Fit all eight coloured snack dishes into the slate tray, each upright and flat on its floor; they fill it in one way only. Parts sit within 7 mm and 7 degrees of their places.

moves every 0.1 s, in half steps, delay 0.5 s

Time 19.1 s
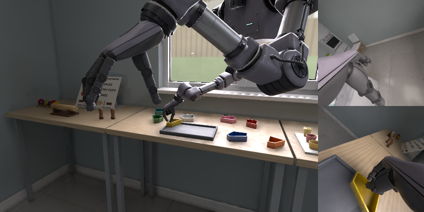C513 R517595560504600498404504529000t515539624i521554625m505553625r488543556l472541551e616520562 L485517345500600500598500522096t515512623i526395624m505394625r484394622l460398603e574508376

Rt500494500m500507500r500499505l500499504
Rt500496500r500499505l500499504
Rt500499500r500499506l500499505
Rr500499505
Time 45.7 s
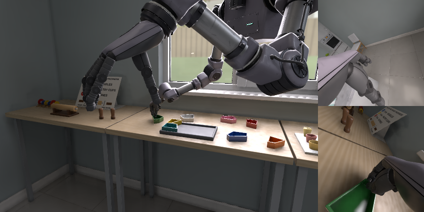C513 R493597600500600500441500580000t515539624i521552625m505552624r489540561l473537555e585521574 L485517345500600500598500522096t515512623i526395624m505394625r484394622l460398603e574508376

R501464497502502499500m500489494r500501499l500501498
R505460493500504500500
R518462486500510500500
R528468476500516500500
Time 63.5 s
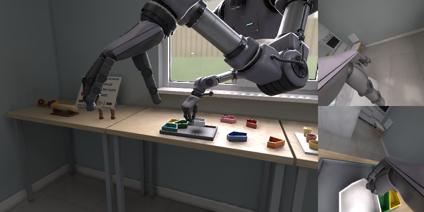C513 R548587536507600504417509444000t515538624i521552625m505551624r488542556l472540551e638508559 L485517345500600500598500522096t515512623i526395624m505394625r484394622l460398603e574508376

R501506502
R501506502
R498506501
R497508499
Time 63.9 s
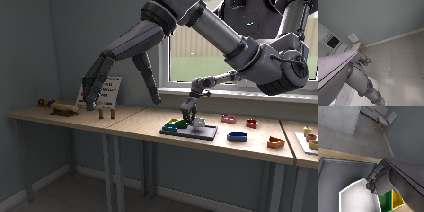C513 R547589535515599507418516446000t515538624i521552625m505551624r488542556l472540551e635512555 L485517345500600500598500522096t515512623i526395624m505394625r484394622l460398603e574508376

R499508498
R500508500
R500510500
R500510500
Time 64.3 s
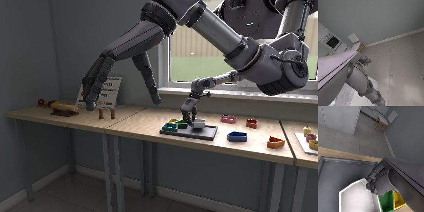C513 R547590536515599507418516446000t515538624i521552625m505551624r488542556l472540551e635512555 L485517345500600500598500522096t515512623i526395624m505394625r484394622l460398603e574508376

R500508500
R500506500
R500504500
R500502500
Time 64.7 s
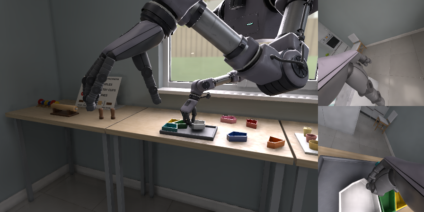C513 R547592536515599507418516446000t515538624i521552625m505551624r488542556l472540551e634513555 L485517345500600500598500522096t515512623i526395624m505394625r484394622l460398603e574508376

hold
R500500500
hold
hold
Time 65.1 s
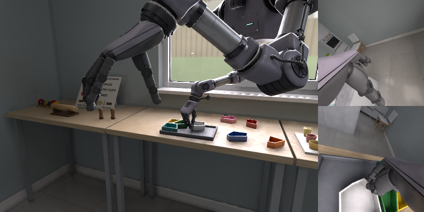C513 R547594535515599507418516446000t515538624i521552625m505551624r488542556l472540551e633513554 L485517345500600500598500522096t515512623i526395624m505394625r484394622l460398603e574508376

hold
R498498501
hold
R497500504
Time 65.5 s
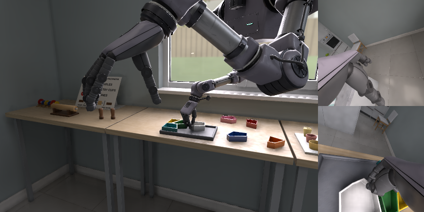C513 R547594535515599507418516446000t515538624i521552625m505551624r488542556l472540551e633513554 L485517345500600500598500522096t515512623i526395624m505394625r484394622l460398603e574508376

R496500505
R496500505
R496500505
R496500505501500497500
R494500505
R494500505
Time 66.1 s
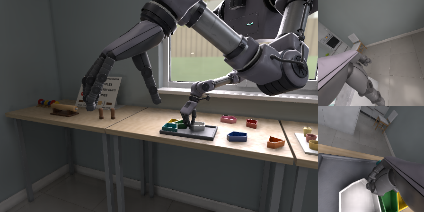C513 R547594536515599507418516446000t515538624i521552625m505551624r488542556l472540551e633513555 L485517345500600500598500522096t515512623i526395624m505394625r484394622l460398603e574508376

R498498505
R500498504
R499500503
R498500501
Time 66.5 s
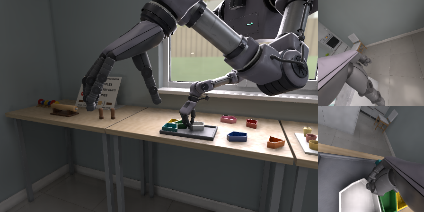C513 R546594537516598507418517446000t515538624i521552625m505551624r488542556l472540551e632514556 L485517345500600500598500522096t515512623i526395624m505394625r484394622l460398603e574508376

hold
hold
R500500500t502517494i499491496m500494497
Rt500504499i500498499m500498499
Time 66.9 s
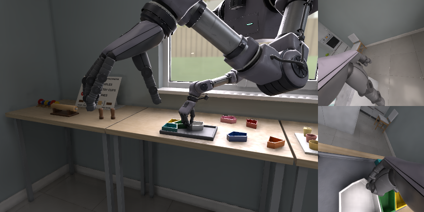C513 R545594538516598507418517446000t515538624i521552625m505551624r488542556l472540551e631514557 L485517345500600500598500522096t515512623i526395624m505394625r484394622l460398603e574508376

Rt500499500i500501500m500501500
hold
Rt500500499i500501500m500501500
Rt500500499i500501500m500501500
Rt500497500i500504500m500504500
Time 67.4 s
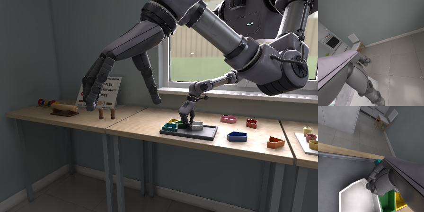C513 R545595538516598507418517446000t515537624i521552625m505551624r488542556l472540551e631514557 L485517345500600500598500522096t515512623i526395624m505394625r484394622l460398603e574508376

Rt500495500i501508500m500507500r500499504l500499503
Ri501507500m500507501r500498506l500498505
Rt500498500r500498507l501498505
Rt500501501r500499505l500499505
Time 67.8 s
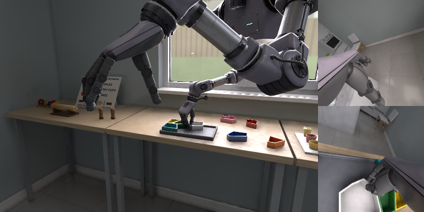C513 R545595538516598507418517446003t515535624i521554625m505553624r488542556l472540551e631514557 L485517345500600500598500522096t515512623i526395624m505394625r484394622l460398603e574508376

Rm500501501r500500504
hold
Rm500501500l500500501
hold
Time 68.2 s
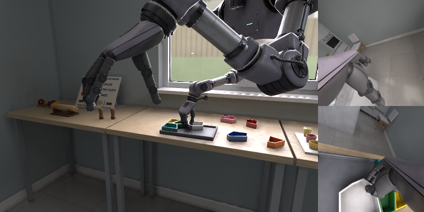C513 R545594538516598507418517446013t515531624i522560625m505559624r488541560l473539554e631514557 L485517345500600500598500522096t515512623i526395624m505394625r484394622l460398603e574508376

R500498500
R500490500
R500482500
R498474501
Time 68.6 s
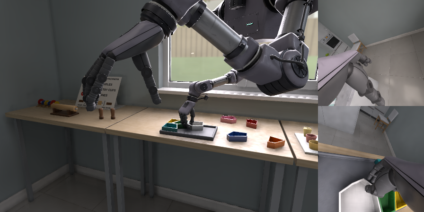C513 R545595538516598507418518446014t515532625i522562625m505561626r489540566l473538559e631514557 L485517345500600500598500522096t515512623i526395624m505394625r484394622l460398603e574508376

R497472499
R498478501500502504500
R497484504497506508500
R497482504495510512500
R494476505495512516500
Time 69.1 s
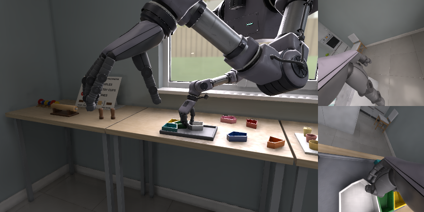C513 R545593538516598507418518446014t515532625i522562625m505562625r489540566l473538559e631513558 L485517345500600500598500522096t515512623i526395624m505394625r484394622l460398603e574508376

R496474505493514517500
R497478504494512514500
R497486504497508511500
R498492501497506506500
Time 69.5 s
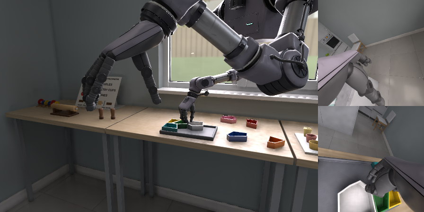C513 R545588538514599506416515447014t515532625i522562625m505562625r489540566l473538559e633511560 L485517345500600500598500522096t515512623i526395624m505394625r484394622l460398603e574508376

hold
R498498501
hold
hold
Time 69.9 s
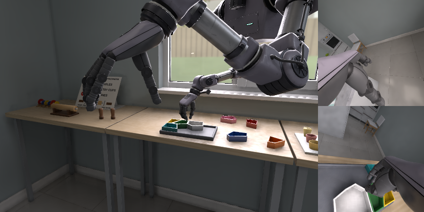C513 R543582539502600501411502455014t515532625i522562625m505562625r489540566l473538559e638506562 L485517345500600500598500522096t515512623i526395624m505394625r484394622l460398603e574508376

B500501499
B498506492
B496514480
B494523467
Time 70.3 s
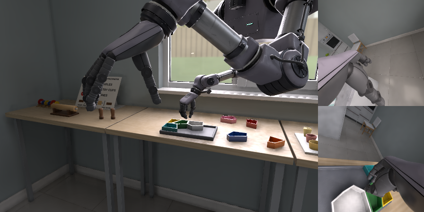C513 R543582539500600500410500457014t515532625i522562625m505562625r489540566l473538559e639506562 L485517345500600500598500522096t515512623i526395624m505394625r484394622l460398603e574508376

B492532455
B490540445
B489547436
B488551430
B488554425
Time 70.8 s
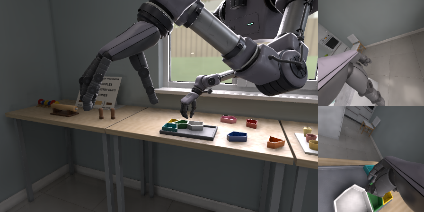C513 R545582539500600500409500459014t515532625i522562625m505562625r489540566l473538559e642506559 L483517346500600500598500519096t515512623i526395624m505394625r484394622l460398603e572508375

B487557421
B487557421
B488556423
B489554426
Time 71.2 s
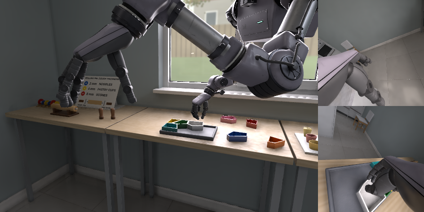C513 R562582532500600499403500474014t515532625i522562625m505562625r489540566l473538559e661506538 L470517352500600500600500504096t515512623i526395624m505394625r484394622l460398603e563508366

B489551430
R499500498502500499500 B490543439
B491536449
B492530458
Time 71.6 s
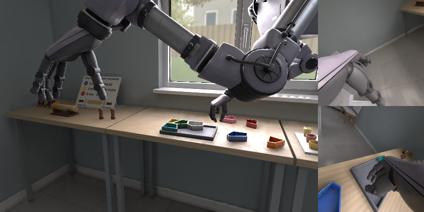C513 R587582516500600499400500499014t515532625i522562625m505562625r489540566l473538559e686506493 L452517365500600500598500478096t515512623i526395624m505394625r484394622l460398603e544508355

B494521470
B497512483
hold
hold
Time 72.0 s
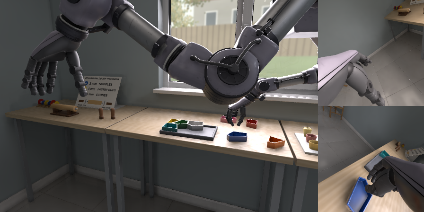C513 R601582502500600500401500517014t515532625i522562625m505562625r489540566l473538559e693506466 L442517376500600500592499461096t515512623i526395624m505394625r484394622l460398603e532508351

hold
hold
hold
R500494500t500498500i500502500m500502500
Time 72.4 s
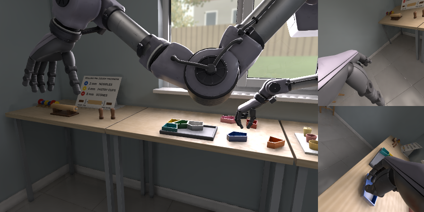C513 R607582493500600500404500526014t515532625i522562625m505562625r489540566l473538559e695506448 L437517384500600500588500453096t515512623i526395624m505394625r484394622l460398603e525508350

R500486500
R500476500
R502472504
R501488524
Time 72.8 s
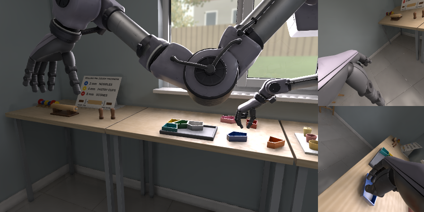C513 R607582493500600500403500526014t515532625i522562625m505562625r489540566l473538559e695506448 L437517384500600500588500453096t515512623i526395624m505394625r484394622l460398603e525508350

R502508546500502500500
R500522561
R500528565500502500500
R500524574500504500500
